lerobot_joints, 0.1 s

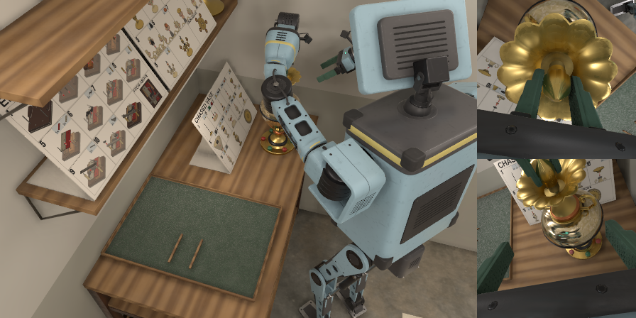R joints 64 29 -33 122 62 -87 28, 459 -74 409, 50 61 -61, 67 -72 -17, 110. L joints 104 0 -74 47 84 -106 -71, 559 31 381, 0 0 -100, -89 46 0, 30. Torso joints 518. Base. Camera -439 818 1274, 58 -34 -74, -51 -86 -1
{"right_j1.pos": 64.1, "right_j2.pos": 29.2, "right_j3.pos": -33.2, "right_j4.pos": 122.2, "right_j5.pos": 62.4, "right_j6.pos": -86.9, "right_j7.pos": 28.4, "right_grip.pos": 100, "left_j1.pos": 104.1, "left_j2.pos": 0.2, "left_j3.pos": -74.3, "left_j4.pos": 46.5, "left_j5.pos": 84.1, "left_j6.pos": -106.0, "left_j7.pos": -71.1, "left_grip.pos": 27, "t1.pos": 518.0, "forward.pos": 0.0, "left.pos": 0.0, "turn_left.pos": 0.0}

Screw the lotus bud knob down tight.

{"right_j1.pos": 64.1, "right_j2.pos": 29.2, "right_j3.pos": -33.2, "right_j4.pos": 122.2, "right_j5.pos": 62.4, "right_j6.pos": -86.9, "right_j7.pos": 28.4, "right_grip.pos": 100, "left_j1.pos": 104.1, "left_j2.pos": 0.2, "left_j3.pos": -74.3, "left_j4.pos": 46.5, "left_j5.pos": 84.0, "left_j6.pos": -106.1, "left_j7.pos": -73.1, "left_grip.pos": 0, "t1.pos": 518.0, "forward.pos": 0.0, "left.pos": -0.1, "turn_left.pos": 0.0}
